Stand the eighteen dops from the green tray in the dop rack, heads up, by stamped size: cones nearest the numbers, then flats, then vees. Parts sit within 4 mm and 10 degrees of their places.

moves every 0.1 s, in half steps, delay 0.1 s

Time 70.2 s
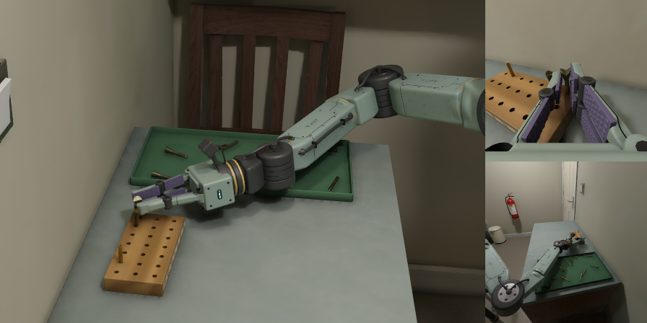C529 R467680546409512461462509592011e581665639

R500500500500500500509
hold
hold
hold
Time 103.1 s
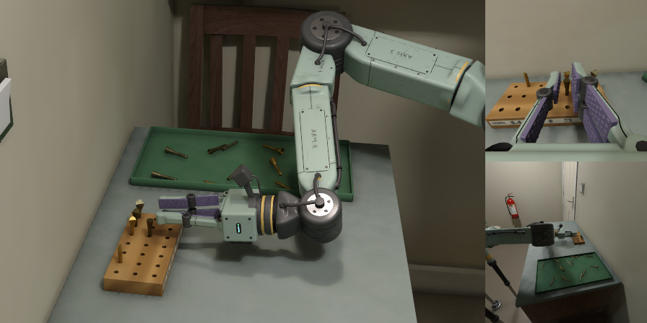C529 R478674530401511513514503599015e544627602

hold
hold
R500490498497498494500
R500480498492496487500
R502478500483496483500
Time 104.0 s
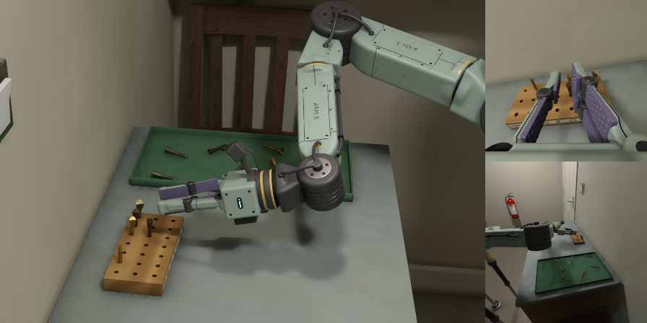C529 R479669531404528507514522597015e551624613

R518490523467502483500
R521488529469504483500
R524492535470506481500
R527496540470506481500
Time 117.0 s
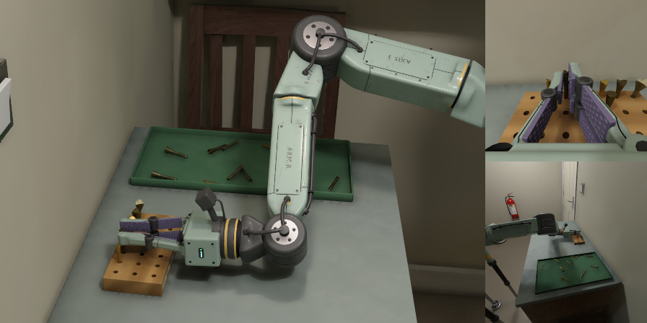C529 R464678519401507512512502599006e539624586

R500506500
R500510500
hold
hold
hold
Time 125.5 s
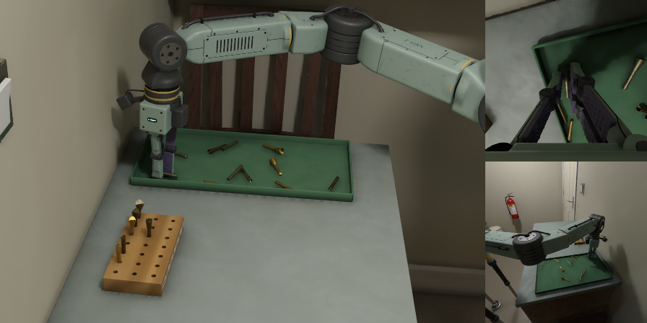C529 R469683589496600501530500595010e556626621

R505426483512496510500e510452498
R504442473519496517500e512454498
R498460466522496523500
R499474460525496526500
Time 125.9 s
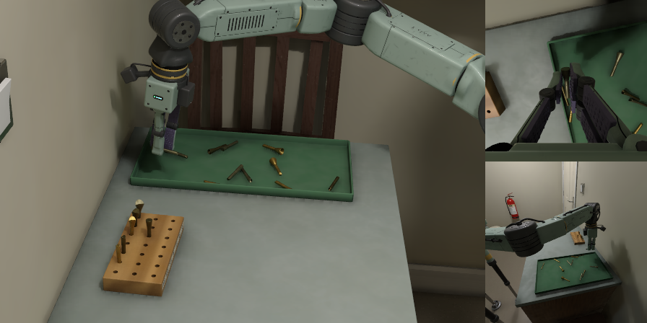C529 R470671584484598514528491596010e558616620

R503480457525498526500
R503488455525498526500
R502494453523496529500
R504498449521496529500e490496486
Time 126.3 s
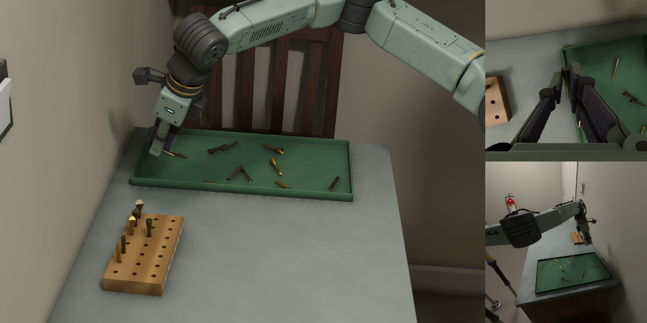C529 R470667574464588531529479594010e558610617

R506500448521496531500e485506482
R505500444517496532500
R507498442516494534500
R505498446512492535500
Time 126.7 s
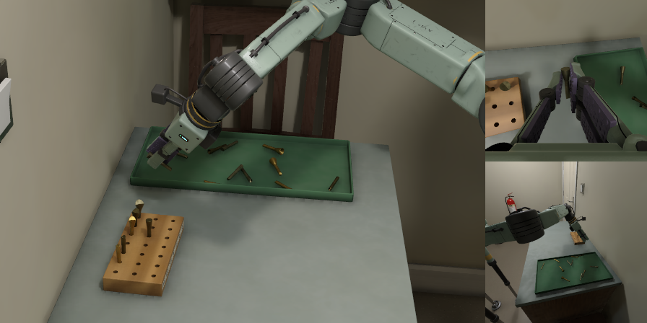C529 R471667562444572540531474591010e555610613

R505500444508492535500
R505500444504490534500
R505498444502488534500
R506498448497486533500
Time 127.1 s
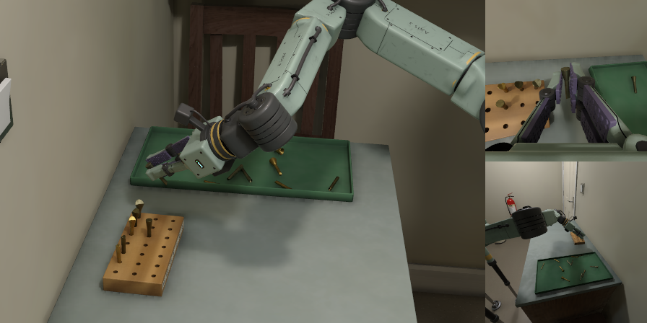C529 R472667550424553538531478593010e552611608

R504500453493486534500
R503504459491484534500
R504510463489484532500e492520499
R501514471489484530500
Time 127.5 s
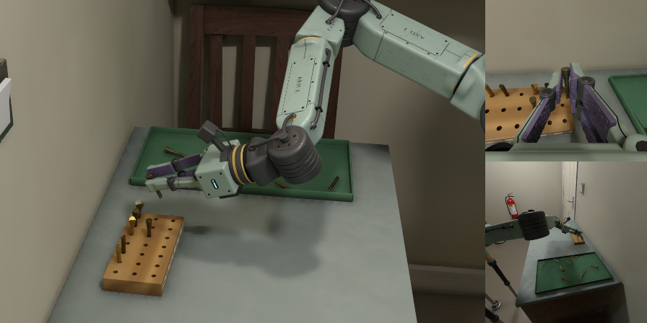C529 R473668541410535526524491597010e550615607

R500518478489482532500
R500524488489484532500
R501526494487484531500
R502520498489488522500
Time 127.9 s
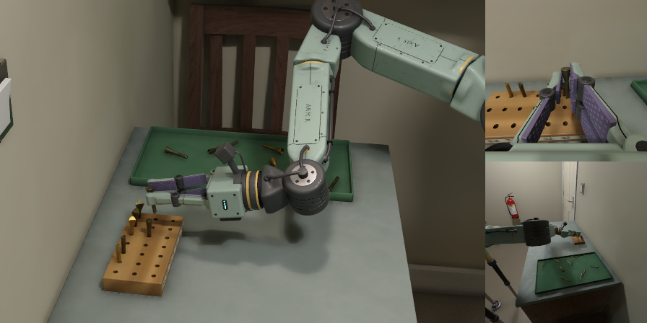C529 R473672538402514512513504599010e549623610

R502516498494492513500
R500516498
R498518498
R498514500500500500500
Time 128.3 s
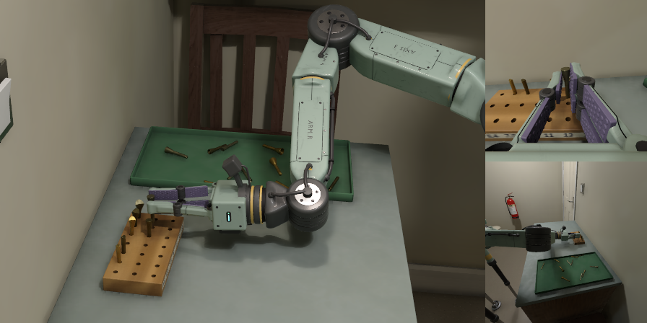C529 R473676537401508508509507599010e548627610

R500508500
hold
hold
R500500500
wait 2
R500502500
R498504498
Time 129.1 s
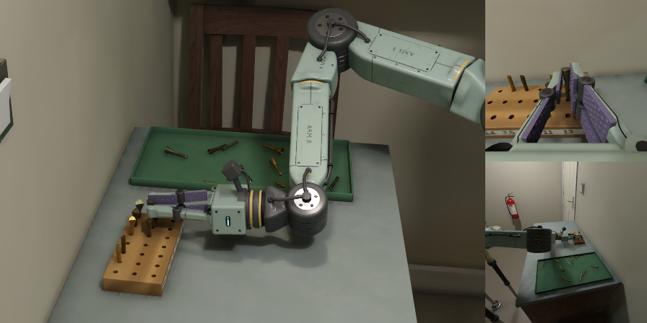C529 R473677537401508508509507599010e548628610

R498504498
hold
hold
R500500502502500500500
R502500502504500499500
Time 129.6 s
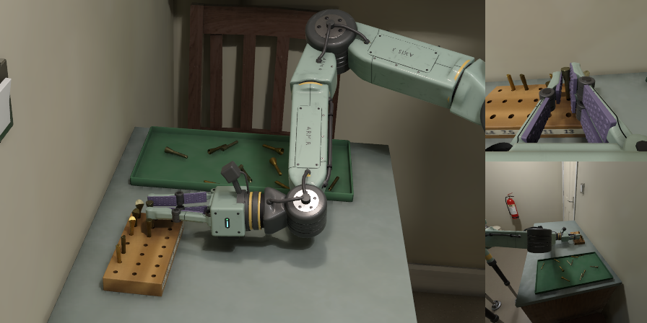C529 R473678537401508508509507599010e548628610

hold
hold
hold
R498500500498500500500
R498498500494500501500
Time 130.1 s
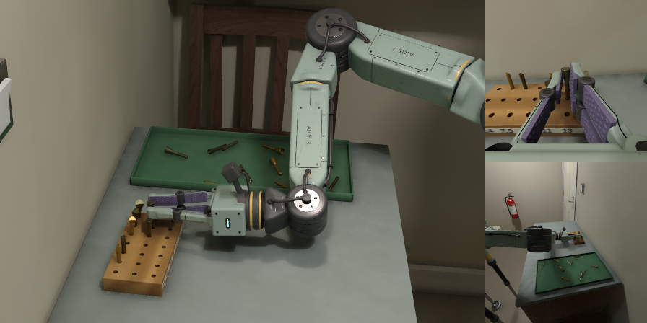C529 R473678537401508508509506599010e548628610

hold
R500500500
hold
hold
R500506500
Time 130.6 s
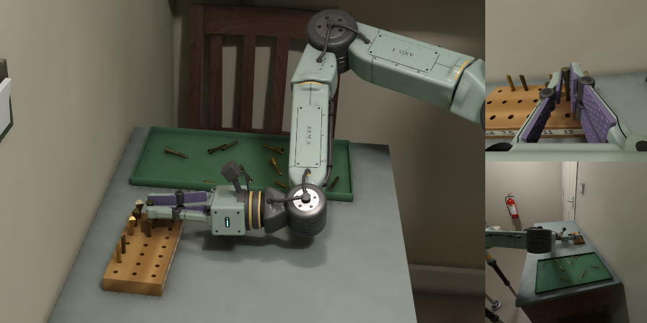C529 R473677537401508508509508599010e548629610

R500512500
R500510500
hold
hold
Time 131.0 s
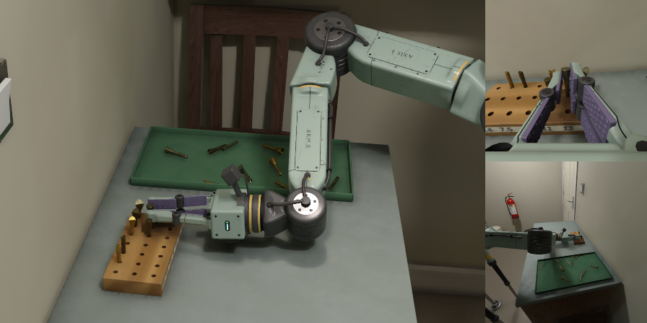C529 R473679537401508508509508599010e548630610

R500502500
R500506500
hold
hold
hold
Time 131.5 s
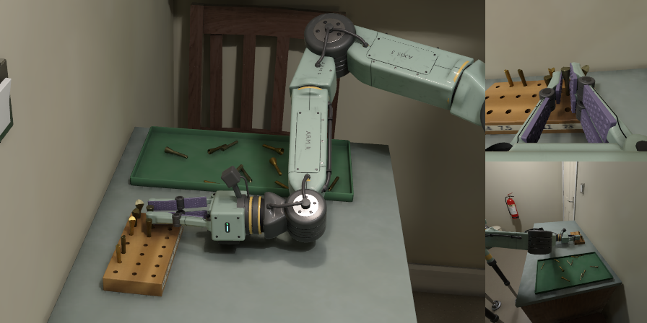C529 R473680537401508508509508599010e548630610

R500500502500500500515
R500500502500500500507
hold
R502500500
R512498500
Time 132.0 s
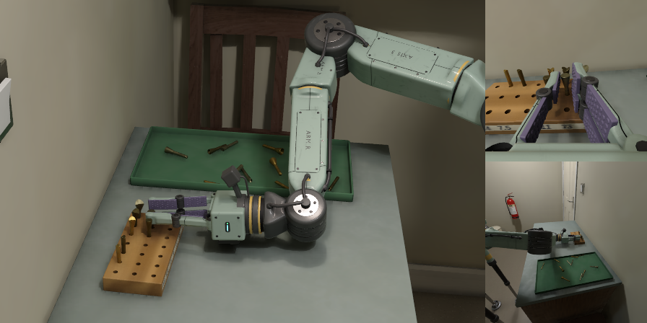C529 R473680537401508508509508599017e548630610

R524494500
R526476498e505480503
R520460497e507470503
R512468498e505478503
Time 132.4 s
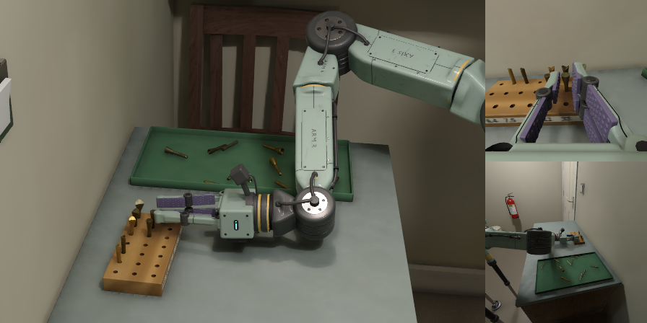C529 R478677537401508508509508599017e549627611

hold
hold
hold
R500490500501500494505
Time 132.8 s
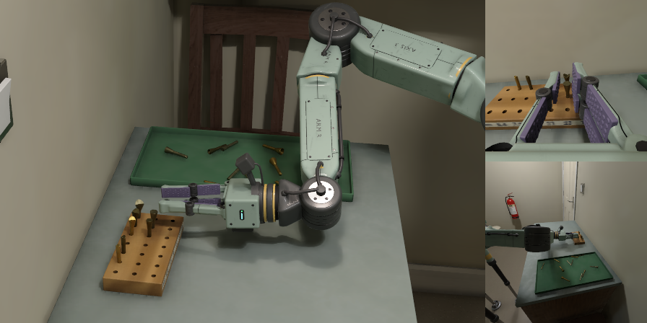C529 R479674537401508508509508599017e549626611

R500482502497500484500
R503478504490502477500
R505480507482502475500
R509482515477504473500
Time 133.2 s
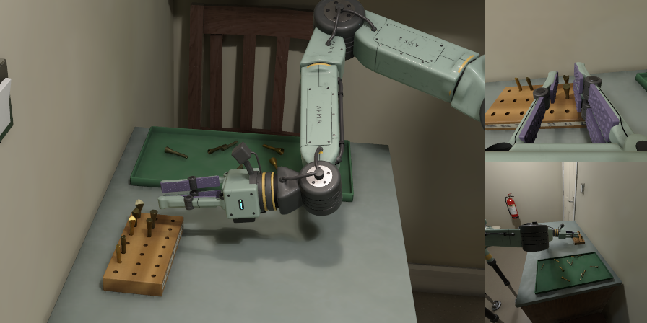C529 R479670538403521508511511599022e553621616

R514484524477506473500
R519486529479508473500
R522488535479508473500
R527494538479508473500
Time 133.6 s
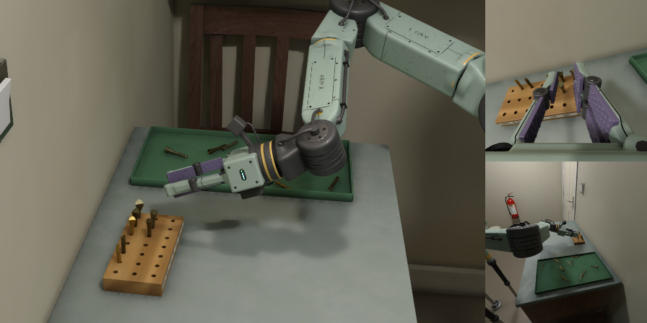C529 R482667543409541508519525595022e561619624

R531498543479510471500e550486543
R534500545481510471500
R534502547483510472500
R537506555483512470500
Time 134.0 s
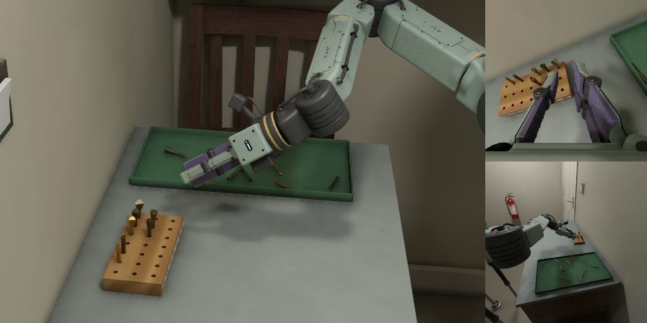C529 R489667552420560506532533589022e572617633

R538508559485512470500
R538504561485514470500
R538502559485514470500
R536502561487516470500
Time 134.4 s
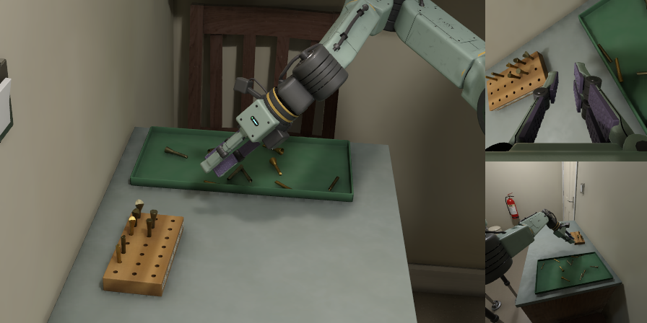C529 R498668565436577505548535581022e583617641

R537502563487516472500
R539502563489516471500e544498519
R540504560489518469500e539496516
R538504559491518469500e532498511
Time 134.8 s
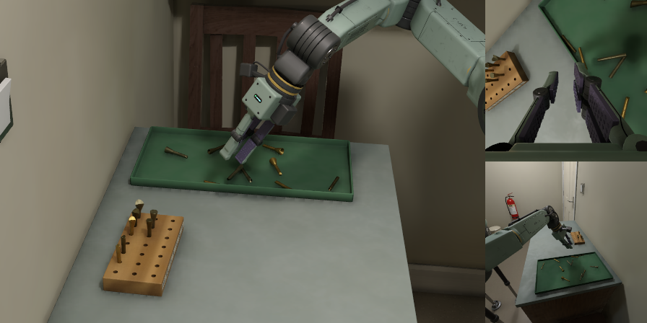C529 R506668578454589503563530571022e593618646

R536504561491518469500e530500511
R538506559491520471500
R537508553493520471500
R537514551495522470500
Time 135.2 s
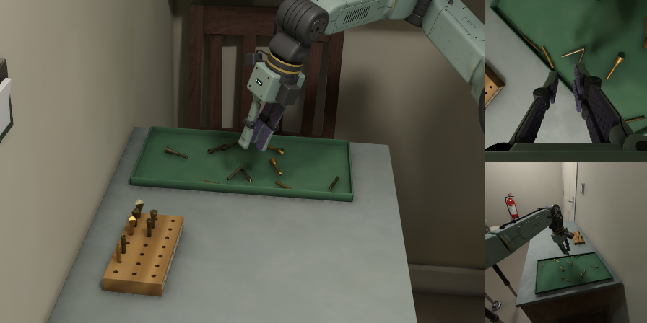C529 R515669590475597501578520559022e599618648

R532516547495524472500
R531520543495524472500e508496501
R528526536496524476500e504496499
R520538525499528484500
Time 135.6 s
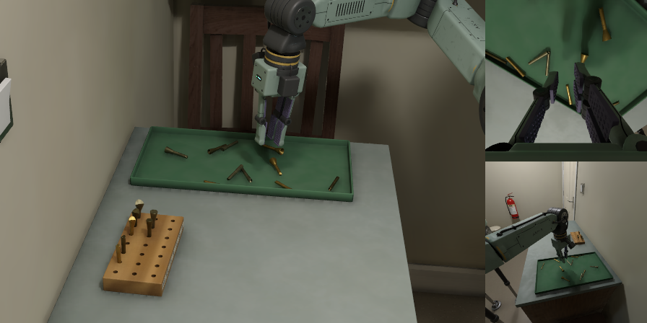C529 R522673600495600499590505544022e602618649

R510548514501530492500
R505548505499520496500
R500540502
R500524502
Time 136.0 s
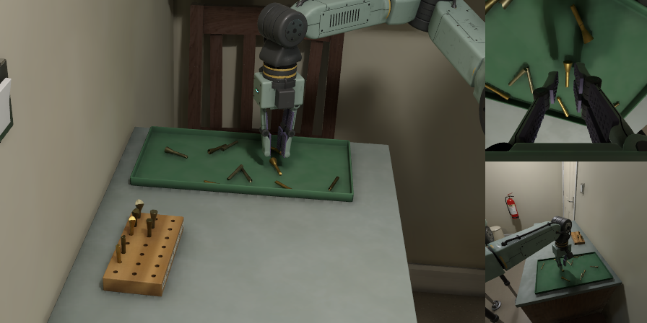C529 R524682603501600499596500528022e602622650

hold
hold
hold
R500510498e500496500
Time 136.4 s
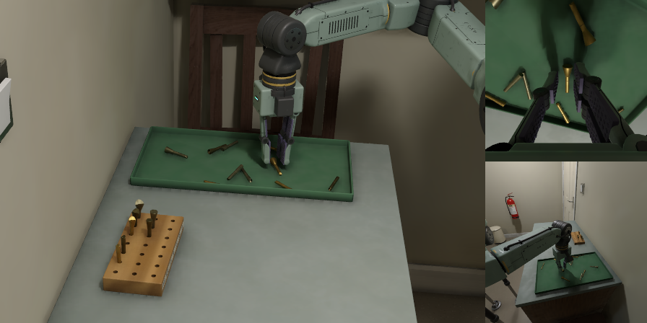C529 R524684603501600499596500528022e602623650

R502520498
R502520500
R500512502
R500506502
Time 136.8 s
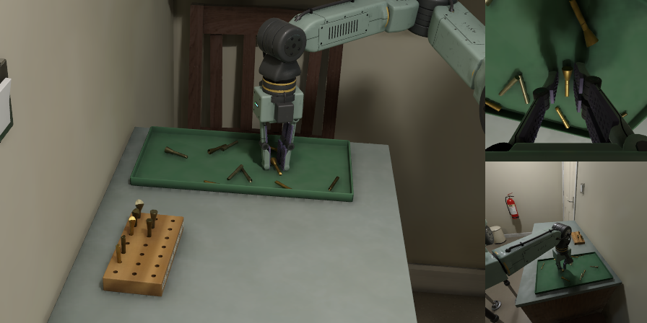C529 R524688603501600499596500528022e602624650

hold
hold
R502504500500500500478
hold
R502504500
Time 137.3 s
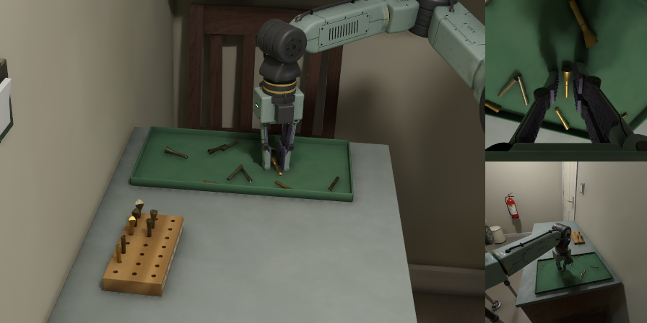C529 R525688603501600499596500528016e602624650

R500504500
hold
hold
R502478502
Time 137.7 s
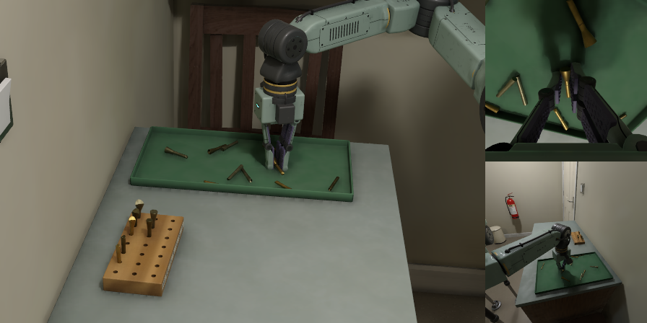C529 R525688603501600499596499528011e602624650

R502452500500500502500
R495436495504500510500e510466496
R486436486505498517500e509464494
R478448479508496523500
